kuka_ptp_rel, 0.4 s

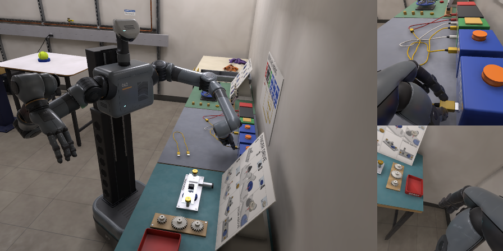R joints -19 64 60 123 83 -99 7, 369 -526 316, 0 0 -100, 100 0 0, 96, tips 17 -13 122, 29 106 123, 6 107 125, -18 107 121. L joints 76 44 -86 67 -113 105 13, 591 272 48, 40 37 -84, 79 -60 11, 0, tips 14 -36 122, 25 -58 124, 6 -45 64, -14 -43 56. Torso joints 618. Base. Camera 1128 -827 789, -54 70 -46, 78 63 4

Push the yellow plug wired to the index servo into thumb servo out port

R: PTP_REL {A1 0.04, A2 0.14, A3 -0.19, A4 -0.04, A5 -0.04, A6 0.09, A7 0.10}
L: PTP_REL {A1 -0.02, A2 -3.02, A3 0.43, A4 -6.82, A5 0.46, A6 0.58, A7 -0.02}
L: SET_thumb({thumb_x 1.4, thumb_y -0.5, thumb_z -0.4})
